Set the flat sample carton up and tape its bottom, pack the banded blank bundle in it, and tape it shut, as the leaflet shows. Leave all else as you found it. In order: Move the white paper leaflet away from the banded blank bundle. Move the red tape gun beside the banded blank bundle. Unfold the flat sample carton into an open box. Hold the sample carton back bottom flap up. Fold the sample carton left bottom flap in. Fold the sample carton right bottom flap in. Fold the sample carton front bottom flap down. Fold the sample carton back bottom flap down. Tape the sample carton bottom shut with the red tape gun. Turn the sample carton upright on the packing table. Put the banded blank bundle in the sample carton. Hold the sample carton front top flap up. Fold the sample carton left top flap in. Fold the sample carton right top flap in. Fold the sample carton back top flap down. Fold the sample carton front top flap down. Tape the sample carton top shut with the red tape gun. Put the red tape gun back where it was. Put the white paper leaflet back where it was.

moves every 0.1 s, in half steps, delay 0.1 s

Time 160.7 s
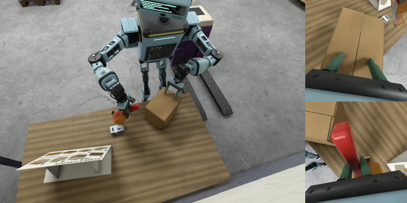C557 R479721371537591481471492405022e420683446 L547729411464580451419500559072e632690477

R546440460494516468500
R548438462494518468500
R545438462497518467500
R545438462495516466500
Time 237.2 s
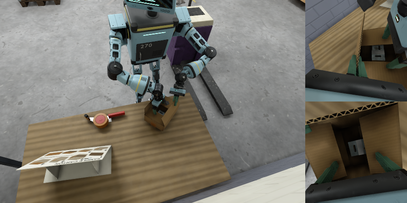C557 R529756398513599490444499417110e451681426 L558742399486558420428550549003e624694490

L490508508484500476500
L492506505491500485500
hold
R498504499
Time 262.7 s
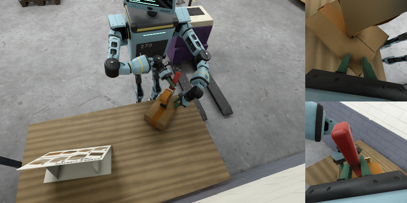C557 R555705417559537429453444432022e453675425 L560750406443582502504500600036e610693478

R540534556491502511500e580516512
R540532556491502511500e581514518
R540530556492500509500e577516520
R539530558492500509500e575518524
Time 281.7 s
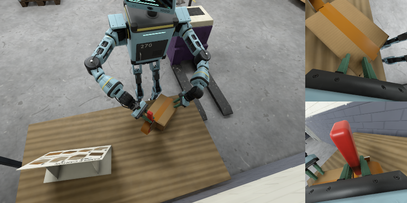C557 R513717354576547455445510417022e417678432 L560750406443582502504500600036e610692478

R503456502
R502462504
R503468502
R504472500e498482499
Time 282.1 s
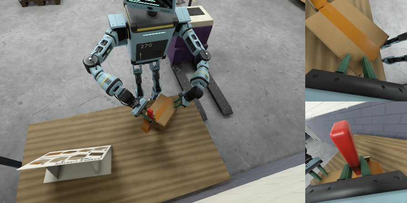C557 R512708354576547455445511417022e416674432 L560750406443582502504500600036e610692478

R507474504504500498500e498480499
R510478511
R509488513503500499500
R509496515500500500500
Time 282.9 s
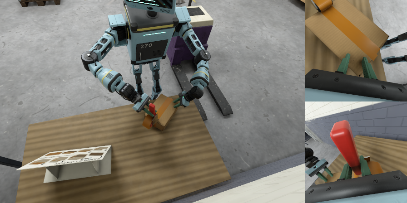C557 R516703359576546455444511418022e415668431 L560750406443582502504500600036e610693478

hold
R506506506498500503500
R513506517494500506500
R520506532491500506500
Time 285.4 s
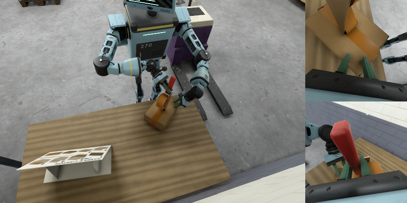C557 R546702404563542435448460424022e439672425 L560750406443582502504500600036e610692478

R543526560486500510500
R541528559486500510500
R543530560488500511500
R543532560489500510500e583514510
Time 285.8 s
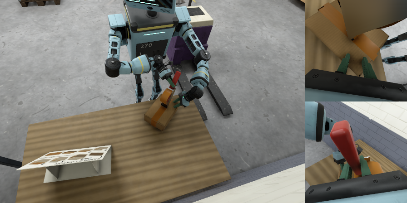C557 R555705417559538428453443432022e456675426 L560750406443582502504500600036e610692478

R543532560489500510500e583514514
R543530560489500510500e583516519
R542528562489500510500e581518525
R541526559489500510500e580518531
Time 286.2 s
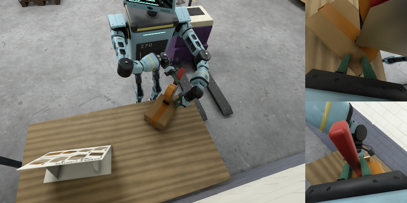C557 R564710431555533423459430441022e475677430 L560750406443582502504500600036e610693478

R541524559489498510500e576516534
R536522548493498507500e561514531
R528516539495500504500
R521512530498500503500
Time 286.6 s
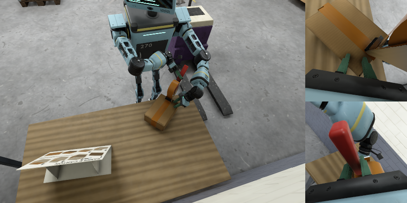C557 R572714442553528420465421449022e489679437 L560750406443582502504500600036e610693478

R521512527499500502500
R522510528499500502500
R521510530
R513512517
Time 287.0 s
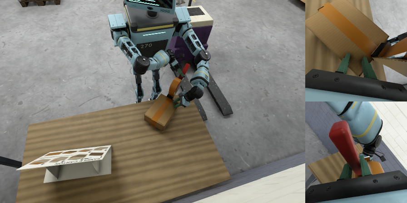C557 R577716449552527419467419452022e496682442 L560750406443582502504500600036e610693478

R503508502
hold
R500500496496500502500
R501500498
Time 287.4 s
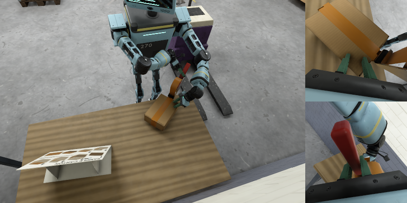C557 R577718450552528419466420450022e497683442 L560750406443582502504500600036e610692478

hold
hold
hold
R499508494496500502500
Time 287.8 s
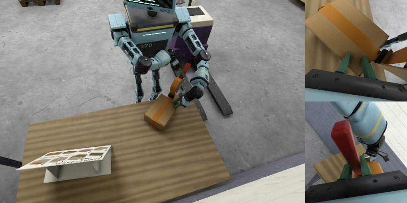C557 R578718451552528419467420451022e497683442 L560750406443582502504500600036e610692478

R495516492
R488516481
R484508473e477492483
R485508472e481492486
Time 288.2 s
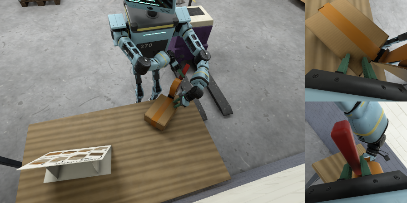C557 R576719450553527420467419451022e495683441 L560750406443582502504501600036e609692478

Re489496491
hold
R490512475
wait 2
R492526476
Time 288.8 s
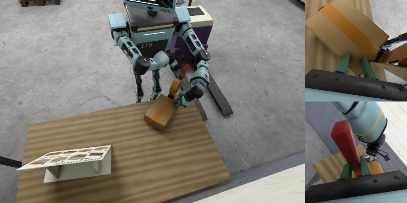C557 R576719449554527420467420450022e494682441 L560750406443582501504501600036e609693478

R495540478
R495550478
R491550473504504500500
R481532459520504491500
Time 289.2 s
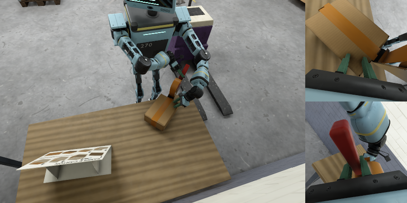C557 R577722451554524419468417454022e497685443 L560750406443582501503501600035e609693478

R470510443533504485500e441500458
R467498437541506483500e427494451
R467494437540504485500e422496455
R465498435537504486500e417500459
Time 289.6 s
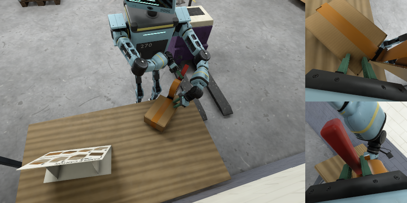C557 R573719446557530424459430442023e485683435 L560750406443582501503501600035e609693478

R468504438535504486500e421504467
R479516451527504491500e446508480
hold
hold
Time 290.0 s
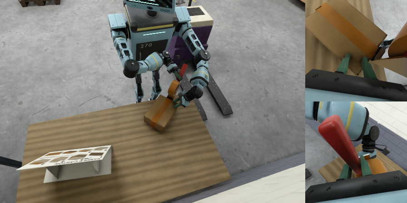C557 R569713439560535429453443432024e476682431 L560750406443582501503501600035e609693478

hold
R493534474
R489532472
R489532469513502501500
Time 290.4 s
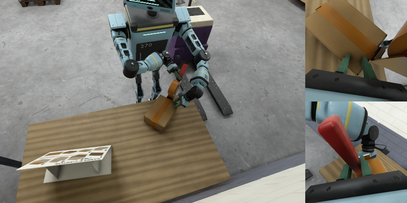C557 R569713439560535428453443433023e476682431 L560750406443582501503501600035e609693478

R489532472
R490534475
hold
hold
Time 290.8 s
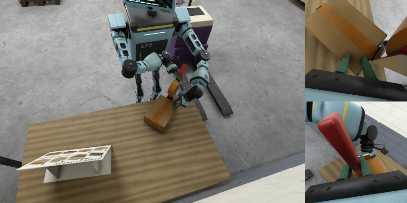C557 R568713438561536429453444431023e474682430 L560750406443582501503501600035e609693478

R492536476511504502500
R489536472
R488536471512504500500
R488534471
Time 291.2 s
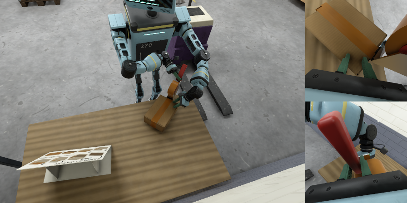C557 R567713437561536430453446431022e473682430 L560750406443582501503501600035e609693478

R490534475511504502500
hold
hold
R496526483507504504500
R497516486
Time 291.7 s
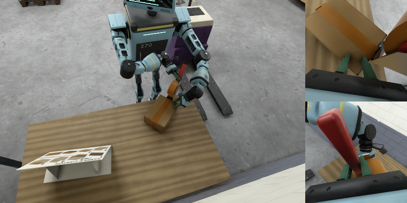C557 R567713436561537430453446430023e472681430 L560750406443582501503501600035e610693478

R500506493504504505500
R503498499501502506500
R511504512495502508500e531490510
R519512526484502511500e549494519
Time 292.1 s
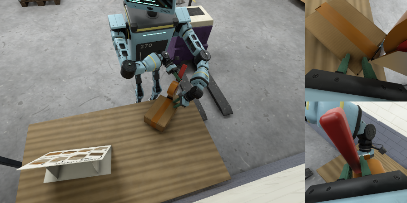C557 R567712436559539429454444431021e475680430 L560750406443582502504500600035e610693478

R523518531477500514500e558498525
R523520531479500515500e557502526
R519522526480500513500e551504525
R517524522480500513500e545504526
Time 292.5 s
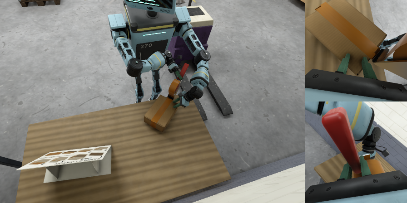C557 R572716442555533423459431441022e487680436 L560750406443582502504500600035e610693478

R517528522479500515500e544506528
R515524521482500514500e540506527
R510516514
R502506504496500502500
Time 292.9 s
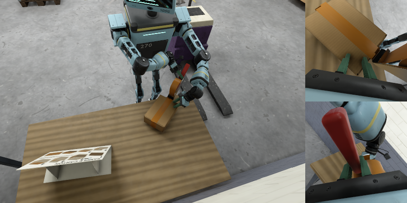C557 R575721447552528419466420451022e495682441 L560750406443582502504500600036e609693478

hold
hold
hold
R501502498498500503500
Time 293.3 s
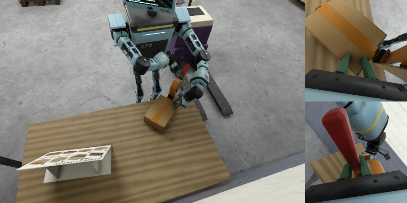C557 R575721447552527419466420451022e494682441 L560750406443582502504500600036e610693478

R502502497
R502508494
R500514488
R495514485
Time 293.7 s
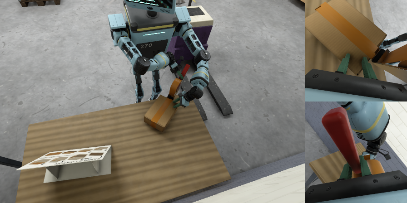C557 R575722446552528419467419451022e494683441 L560750406443582502504500600036e609693478

R493506484
R491502485
R490500482
R492502483
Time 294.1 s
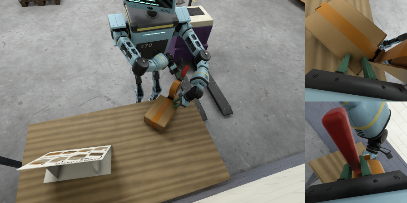C557 R574723445553529420466421449022e491683439 L560750406443582502504501600036e609693478

hold
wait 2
R497502489
R498504492
R499504494
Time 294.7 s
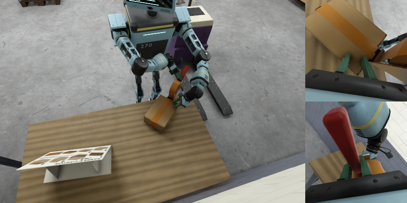C557 R574723444553529420466421449022e491683439 L560750406443582502504501600036e609693478

R500504496
R500508496
R499512494
R499512494
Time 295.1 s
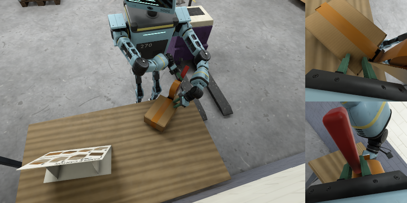C557 R574725445553528420467420450022e492684440 L560750406443582502504500600036e609693478

R499512494
R499512494e503500502
R499512494e503500502
R499512494e503500502
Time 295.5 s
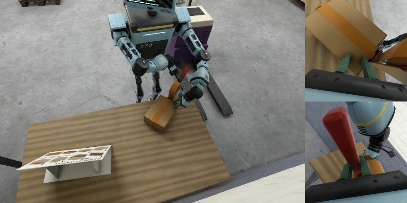C557 R574727445553528420467420450022e492685440 L560750406443582502504500600036e609693478

R499512494e503502502
R499512494e503504502
R499510494e503504502
Re502500501
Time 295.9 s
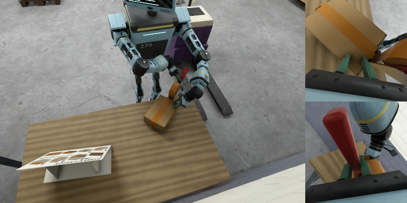C557 R574730445553528420467420450022e493686441 L560750406443582502504500600036e610693478

hold
hold
R492486483506502494500
R483474470517502487500
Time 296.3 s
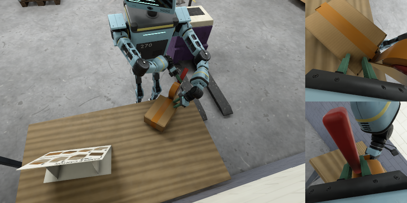C557 R574729444553529420465422448022e491686439 L560750406443582502504501600036e609693478

R480468464524500484500
R479470466524500484500e443482467
R479472466522500483500e441484470
R481476467521500485500e442490475
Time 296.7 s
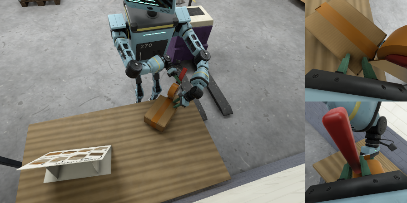C557 R569723437557537427456439434022e478683432 L560750406443582502504500600036e610693478

R489484476513500491500e465494485
R496494491e489496495
Re503498499
hold
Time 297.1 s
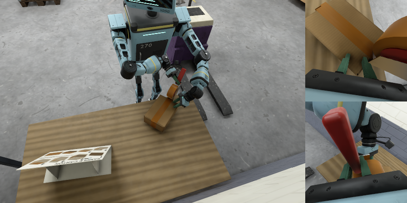C557 R567721434559539430453446430022e473683430 L560750406443582502504500600036e610693478

R501498498
R505484510500500500500
R509464520504500498500
R498436506509500494500e491470492
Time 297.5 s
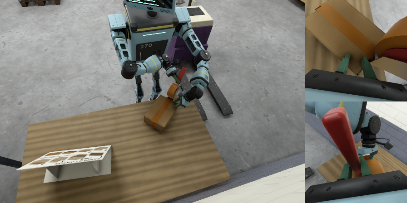C557 R568717437559540430453447429022e474682431 L560750406443582502504500600036e610693478

R483414482511500493500e464454482
R472408466513500491500e443450478
R466418460514500490500e435458480
R455440443511500490500e415470482
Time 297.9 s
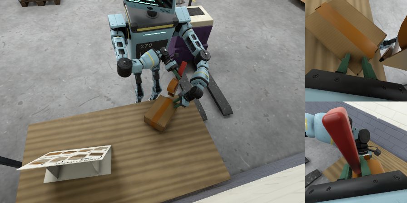C557 R563699431562543435449459425022e464673427 L560750406443582502504500600036e609693478

R444462427510500492500e397484487
R436476417511500493500e388492494
R435482416511500493500e388492501 L506514502
R433486418511500493500e395492509 L511492497
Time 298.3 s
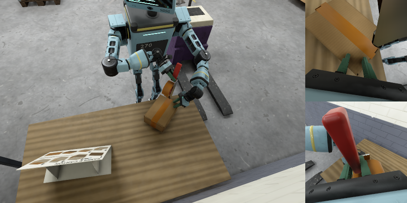C557 R549693415565545439447469421022e441670425 L560750406443582502504500600036e610693478

R435482416510500492500e402490516 L518466495
R435482419510500492500e409488521 L519442496
R433490427510500495500e421488524 L519438503498496499500
R438510452510498506500e441482519 L524448515500482500500
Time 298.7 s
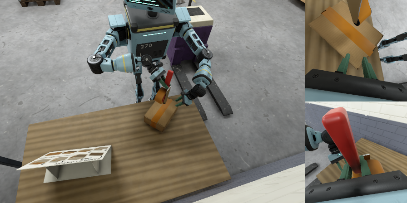C557 R535690398568546443446480418022e421668429 L564740405444583501502500600036e614687479

R444528472509494520500 L532454525499470502500
R449546491509490531500 L537462535498464503500e578482563
R450550501508488536500 L538460541498462503500
R446556504508490536500 L536462544500462504500
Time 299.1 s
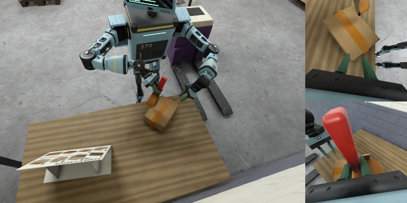C557 R523698394561563451456476414022e414663432 L571731412445582485477502597036e630683492

R446558504508488536500 L535464541500462504500
R447556505508488536500 L537464540498462503500
R447554505508488536500 L538464541498464503500
R447554505508488536500 L540464542500464504500
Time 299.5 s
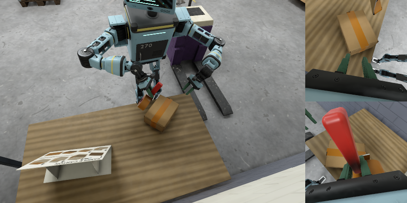C557 R512711395546580461470473409022e411662433 L579723421449580469450502587036e641679507

R446554504508488536500 L541462540501462503500
R446554504508488536500 L540462542499462502500
R443552504508488536500e507494497 L540464542498462503500e527472569
R446550504506488535500e509494496 L540464542500462504500
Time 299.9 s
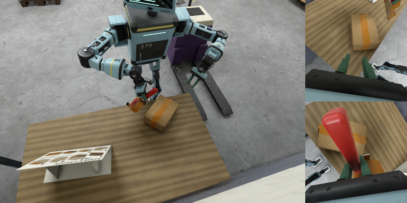C557 R500723396527592470486473405022e412661433 L588714430459579454428502569036e648674522

R446550504505488536500e513500494 L542464543501462503500
R443552504507488538500e516504493 L542462543499462502500
R444550503508490536500e517504492 L542464543498464503500
R445546501508488536500e520504491 L542460543498464503500
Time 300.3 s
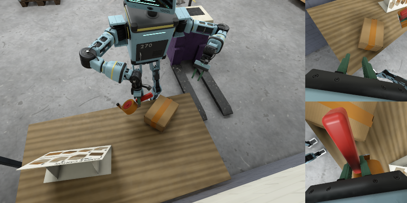C557 R488734397505597477501477403022e414662432 L597706439471577443411501546036e651669537

R444548503508488536500e520508491 L538468541501464503500
R446546504508490536500e523508491 L525478525499478502500
R443548504507488538500e525510490
R444548503507488538500e525514490
